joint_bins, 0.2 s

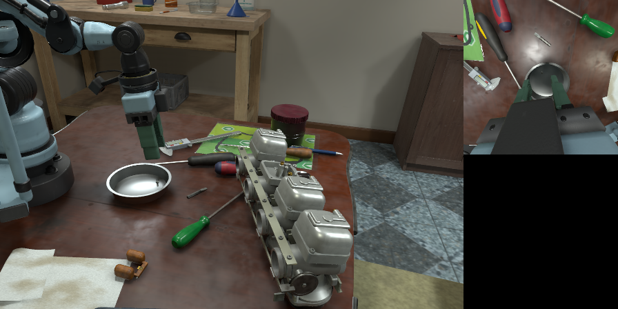R joints 30 -17 124 0 83 3, 226 -130 97, 11 -7 -99, -54 -84 0, 41. Camera 26 -741 424, 47 74 -48, 85 -52 3

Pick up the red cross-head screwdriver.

116 129 115 126 105 140 112
